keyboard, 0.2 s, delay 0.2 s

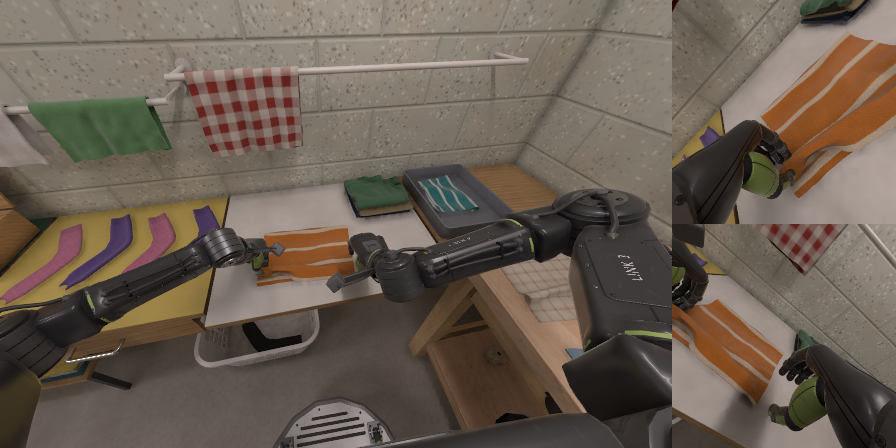R 55 485 345, -5 97 25, -22 -26 94, 44, tips 14 17 124, 21 76 125, 4 77 126, -13 77 122, -27 79 109. L -213 556 372, -1 100 -9, 2 -9 -100, 15, tips 16 -32 124, 21 -62 125, 4 -63 125, -12 -63 122, -27 -65 109. Base. Head -8 45. Camera 586, 0 71 71, 100 0 0

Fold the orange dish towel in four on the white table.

L> x6 thumb 0 0 1 index 0 1 0 middle 0 2 0
